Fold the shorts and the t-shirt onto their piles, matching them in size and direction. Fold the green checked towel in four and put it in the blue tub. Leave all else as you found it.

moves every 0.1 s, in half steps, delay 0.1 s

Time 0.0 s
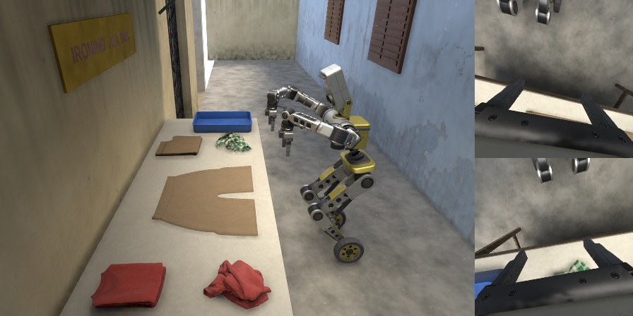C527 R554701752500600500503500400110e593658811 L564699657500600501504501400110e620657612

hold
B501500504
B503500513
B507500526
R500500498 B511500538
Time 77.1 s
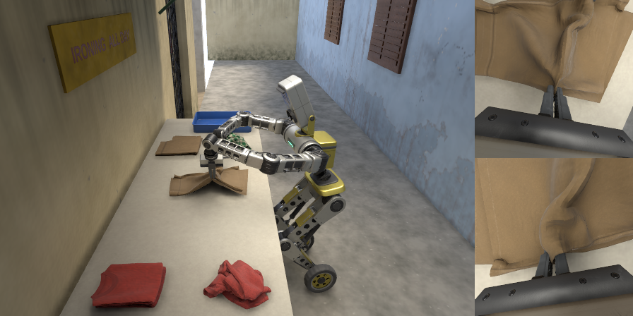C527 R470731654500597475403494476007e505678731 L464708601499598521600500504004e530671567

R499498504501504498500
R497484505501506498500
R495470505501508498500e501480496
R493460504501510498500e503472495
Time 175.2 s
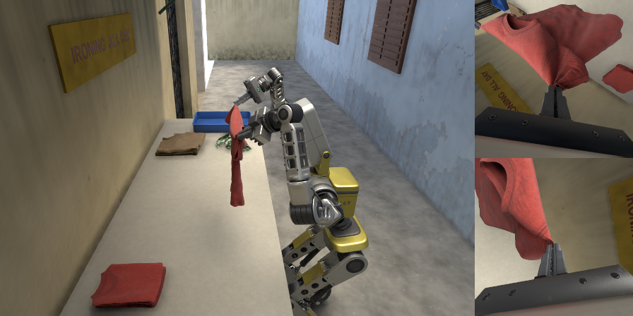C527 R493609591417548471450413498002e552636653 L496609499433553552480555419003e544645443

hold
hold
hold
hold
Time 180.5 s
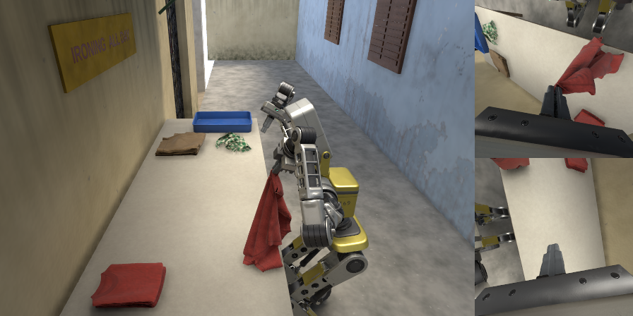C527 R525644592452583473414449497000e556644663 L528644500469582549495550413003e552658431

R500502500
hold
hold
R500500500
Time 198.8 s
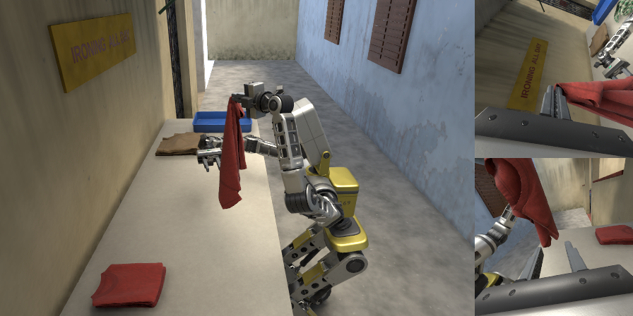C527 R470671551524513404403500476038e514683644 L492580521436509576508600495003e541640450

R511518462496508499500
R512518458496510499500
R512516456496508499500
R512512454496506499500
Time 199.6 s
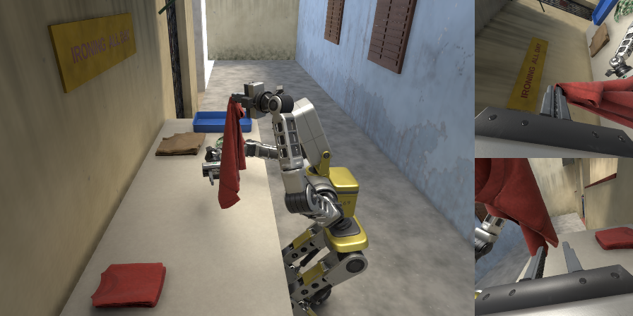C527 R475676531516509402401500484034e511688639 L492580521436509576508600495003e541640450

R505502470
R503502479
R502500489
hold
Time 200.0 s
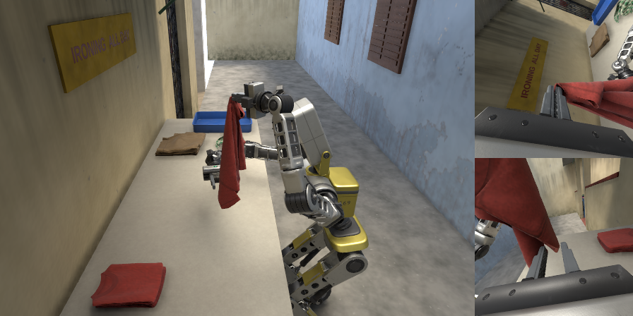C527 R476677526516509402401500484028e510687636 L492580521436509576508600495003e541640450

hold
R500500500
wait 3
R501500496
R502502489
R502502483
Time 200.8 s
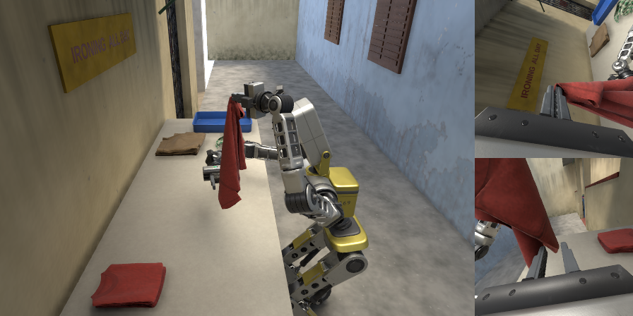C527 R476677525516509402401500484028e509687636 L492580521436509576508600495003e541640450

R505502478e493492489
R506502474
R506502472
R504502474
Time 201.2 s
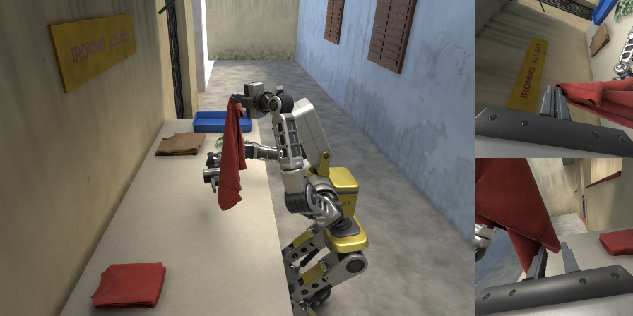C527 R477677520516509402401500484028e508686632 L492580521436509576508600495003e541640450

R505502476
R504502483
R503502487
R502500493
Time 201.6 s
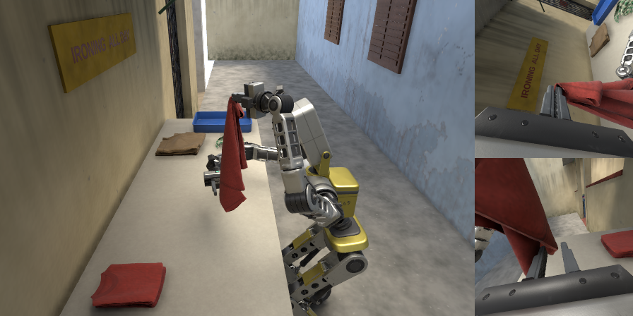C527 R478678515516509402401500484028e507686629 L492580521436509576508600495003e541640450

hold
hold
hold
hold
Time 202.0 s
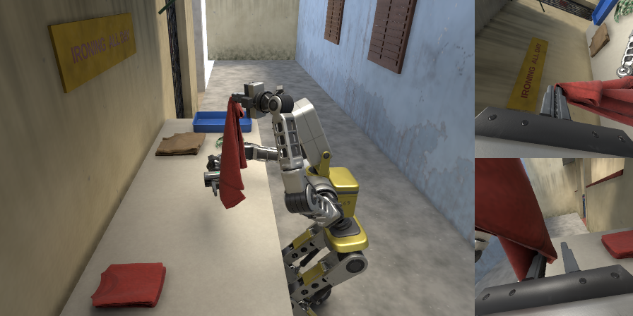C527 R478677515516509402401500484028e507686629 L492580521436509576508600495003e541640450

hold
hold
hold
hold
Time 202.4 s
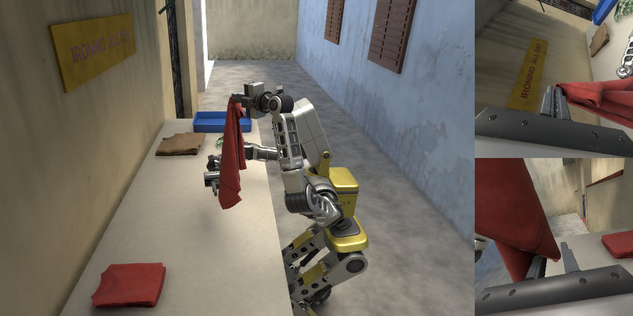C527 R478677515516509402401500484028e507686629 L492580521436509576508600495003e541640450

hold
hold
hold
hold
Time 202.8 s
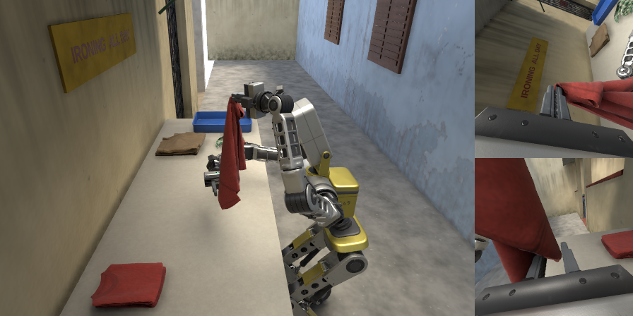C527 R478677515516509402401500484028e507686629 L492580521436509576508600495003e541640450

hold
hold
hold
hold
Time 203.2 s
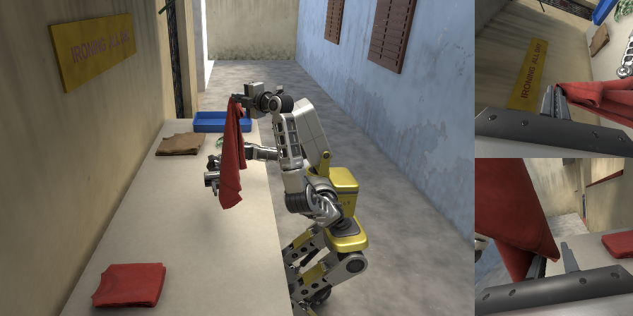C527 R478677515516509402401500484028e507686629 L492580521436509576508600495003e541640450

hold
hold
hold
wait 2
R501500498500500500495
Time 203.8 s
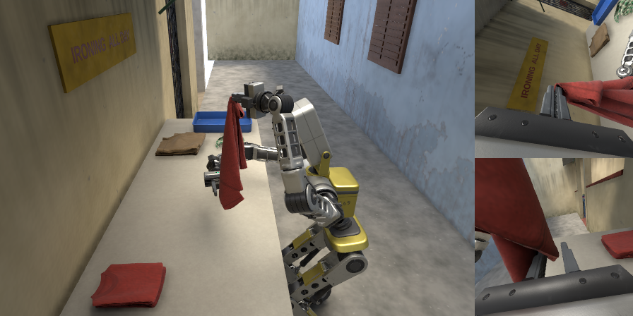C527 R478677515516509402401500484028e507686629 L492580521436509576508600495003e541640450

R501500498500500500489
R501500498
R501500498500500500494
R501500498
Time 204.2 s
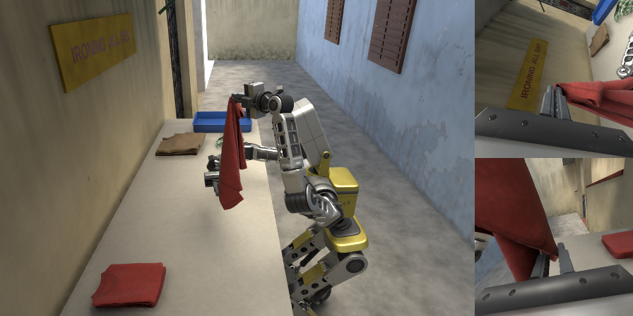C527 R478677515516509402401500484011e507686629 L492580521436509576508600495003e541640450

R503500497500500500495
R503500497500500500495
R503500495
hold
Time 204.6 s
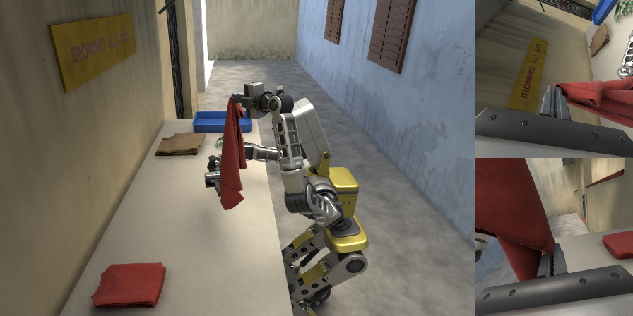C527 R479677514516509402401500484003e507686629 L492580521436509576508600495003e541640450

hold
hold
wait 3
R500498508502500500500 L500500498498500500500
R500496516504502501500 L501502496497502503500
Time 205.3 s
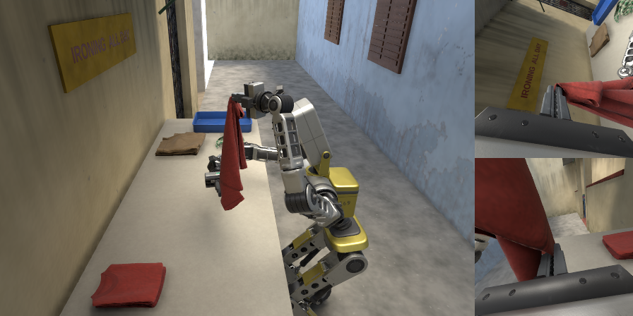C527 R479677514516509402401500484003e507686629 L492580521436509576508600495003e541640451

R500492525509502502500 L503504495495502503500
R499490531511502502500 L502506491491502504500
R500486541513502501500 L503506489487504505500
R499482548517504502500 L503508489487506505500
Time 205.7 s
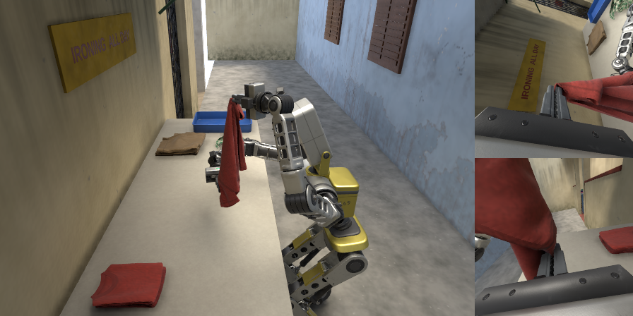C527 R479675521514517402401500486003e509680635 L492582519437513577505599488003e541640450

R499480554519504502500 L505510488485506506500
R499478556519504502500 L507514486483504506500
R498476558521504503500e528450530 L509516486481506507500
R500474558521504503500e526452524 L508516484481506507500
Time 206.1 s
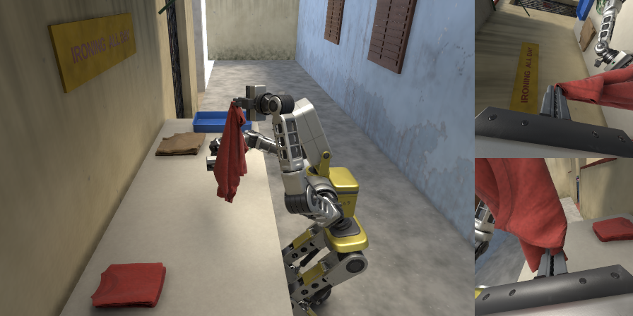C527 R479670534510532406401500490003e515670642 L494585516440520578499597475003e542640450

R500474558521504501500e526458521 L508518484481506507500
R497474556521504503500 L510520483481506507500
R499472556522502507500 L510520483483504504500
R503470555521500511500 L512522483483504504500
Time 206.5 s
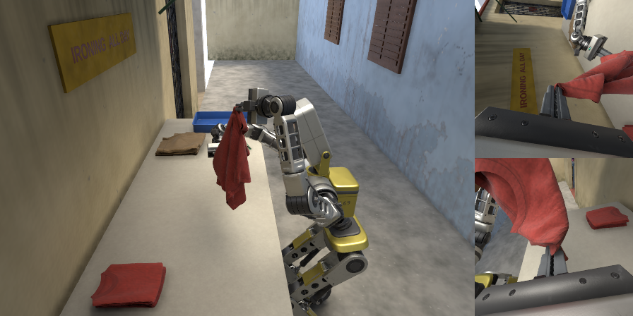C527 R478665545507545411400499492003e519663645 L495588513442527577494593463003e542641449

R509468553522500515500 L513524485480504503500
R513468552523498517500 L515526484480502501500
R518470551521498518500 L517526484482500500500
R524470548521498518500 L517526484482502500500
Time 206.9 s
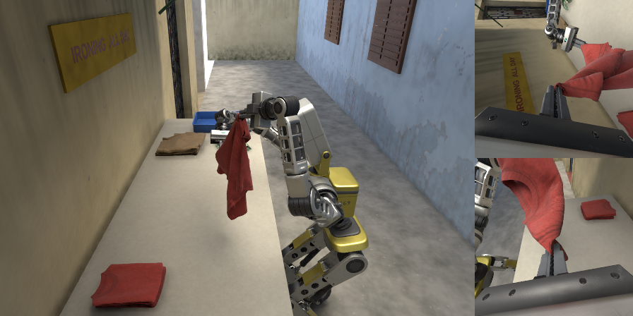C527 R481657558500561421401488491003e526655649 L499594509443538573491586449003e544641447

R528468547521496518500 L517528484482502500500
R529468544521496518500e533470510 L519528485482502500500
R531468544519498518500 L519528485484502500500
R533466542521498518500 L521530487484502500500
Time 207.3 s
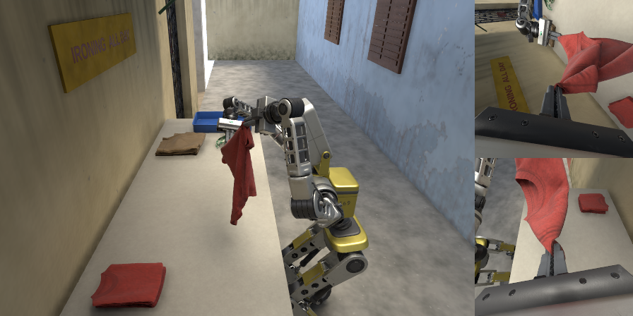C527 R488650569492572431404476486003e533649652 L503601505444547568490578438003e545642445

R533466542521498518500 L520532487482502500500
R532466540521498518500 L520532487481502498500
R534466539517504519500 L520532489483502498500
R534464537515510519500 L520532491483502498500
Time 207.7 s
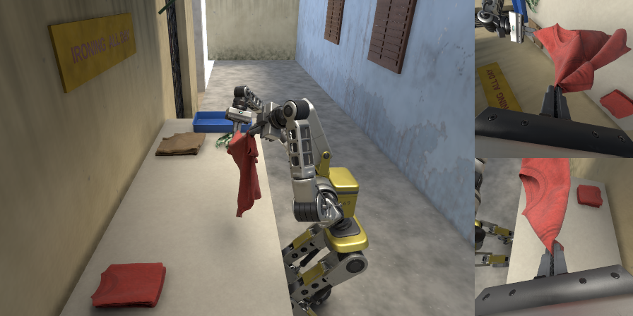C527 R495642577481579442408465482003e540644654 L507608503445556562490569428003e547644443

R536464537513514520500 L520532491483502496500
R537464534511516520500 L520534491483502496500
R539464532511516520500 L521536493483502496500
R538466530511518518500 L521536493485502496500
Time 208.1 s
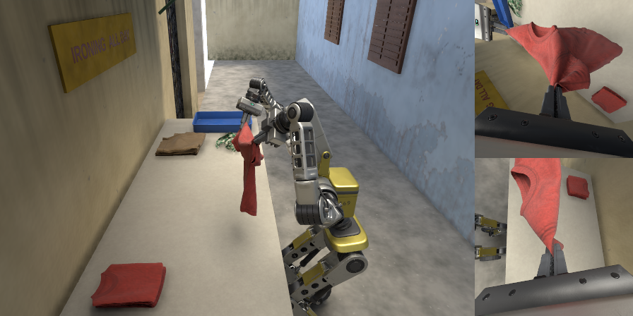C527 R503634585463580453413452488003e548641656 L512616501447565555490559420003e548645441

R538468528508516517500e541484509 L519534495485502496500e510504489
R537470524508514517500 L517530496487502497500
R531474519508512515500 L516526496489502497500
R526478514505510511500 L512522497491502496500e511502493
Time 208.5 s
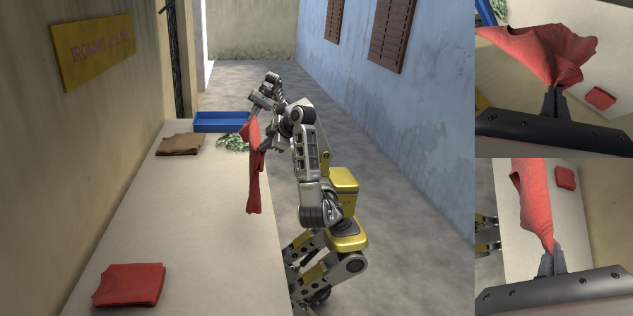C527 R511628591448577463419442495003e556638658 L516622500450572548490551414003e550646439

R519484512504508507500 L510516498493502498500e515498494
R514488509503506505500 L508510498494500499500e513498495
R507494502503504503500e498498499 L504506499
hold
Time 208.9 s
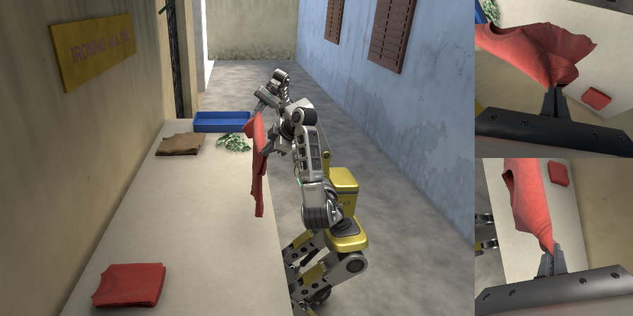C527 R514625592443575467421439497003e558637658 L518625500451574545490547412003e552646438

hold
R500500500
hold
hold
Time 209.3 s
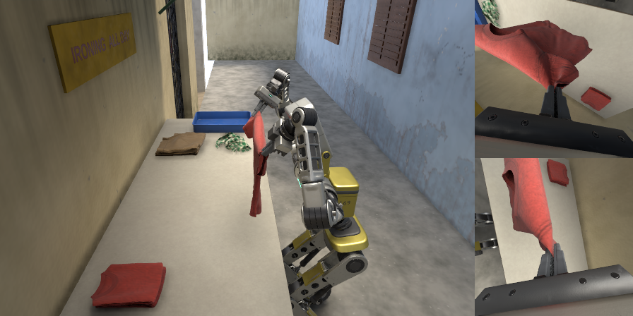C527 R514625592443575467421439497003e558637658 L518625500451574545490547412003e552646438

hold
hold
hold
hold
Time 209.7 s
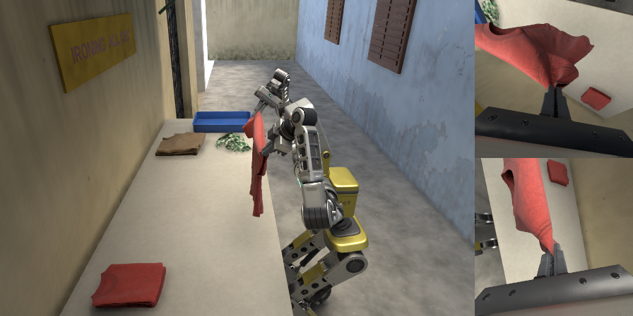C527 R514625592443575467421439497003e558637658 L518625500451574545490547412003e552646438

hold
hold
hold
hold
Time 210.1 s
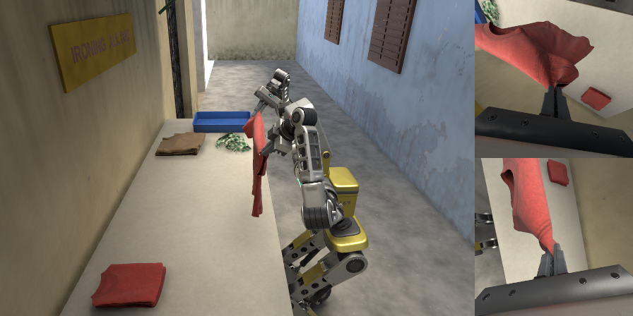C527 R514625592443575467421439497003e558637658 L518625500451574545490547412003e552646438

hold
hold
hold
hold
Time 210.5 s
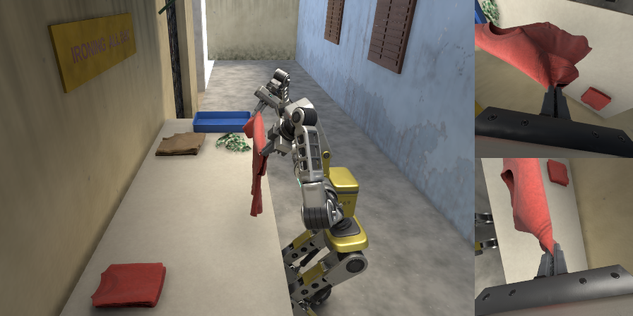C527 R514625592443575467421439497003e558637658 L518625500451574545490547412003e552646438

hold
R502506501 L502506501
R506512501 L506512501500500498500
R510518500500500498500 L510520500
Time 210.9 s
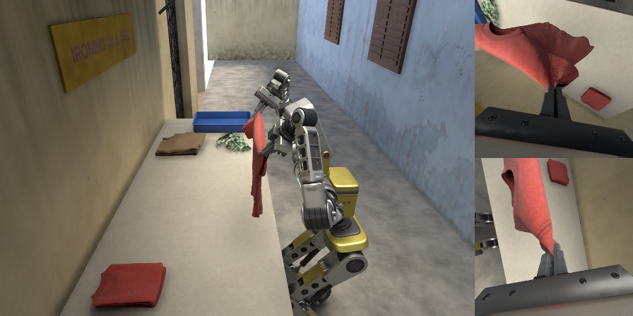C527 R515627593443575467421439497003e558638658 L518626500451575545491547412003e552646437

R512524499 L512526499499502496500
R514530499500500498500 L515528501501502496500
R516532500500500498500e491522514 L517530502501502496500
R518532500 L517534502499500496500
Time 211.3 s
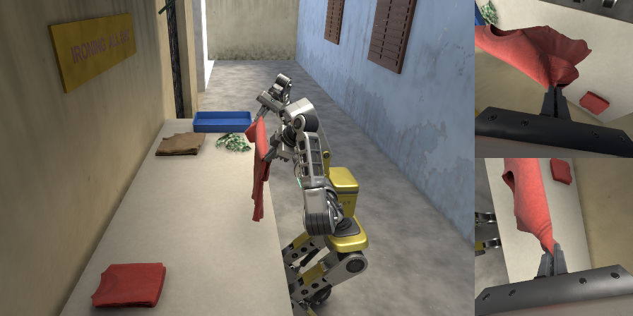C527 R518633592444576467420440497003e558641661 L521633500454576546491548413003e554650434

R516532500501500496500 L515534501499500494500
R516532500 L516532500
R516532500 L516532500499502496500
R516530500500500498500 L516530500499502496500
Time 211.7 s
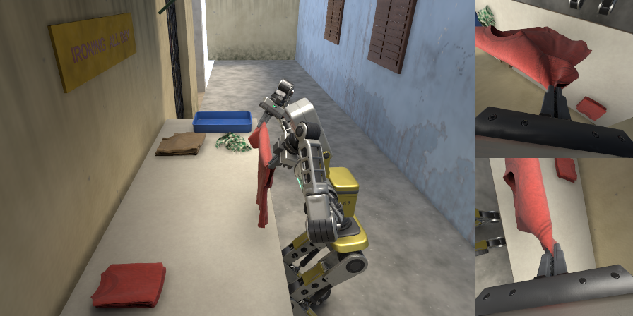C527 R522640592445577468419441497003e558645664 L525640500456578546492547412003e555654431

R513528501499500496500 L515526501501502496500
R510522500 L510520500
R508514500 L506514501500500498500
L504508501
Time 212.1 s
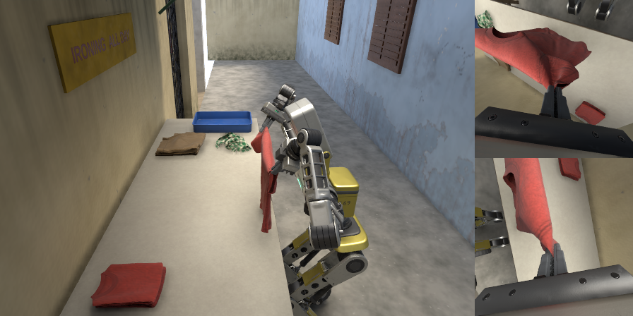C527 R524645592446578467418442497003e559648666 L527645500458578546492548412003e557657429

hold
R500500500
hold
hold
